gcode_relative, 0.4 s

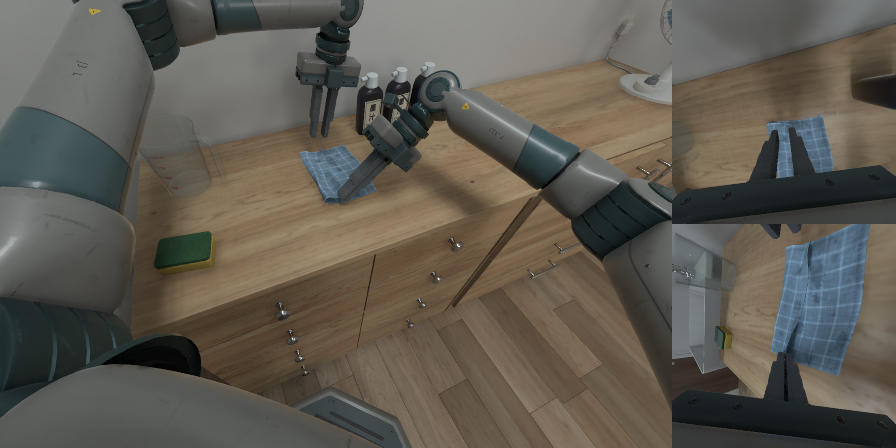R 542 180 26, -47 52 -71, 48 -53 -70, 2. L 680 306 68, -14 15 -98, 66 -72 -20, 19. Camera 127 31 455, 59 24 -77, 38 -92 0

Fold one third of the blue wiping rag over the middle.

T1 G91 G1 X4.1 Y-3.5 Z-1.7 A-4.8 B-4.1 C0.1 S4.4
T2 G91 G1 X-0.6 Y0.1 Z0.7
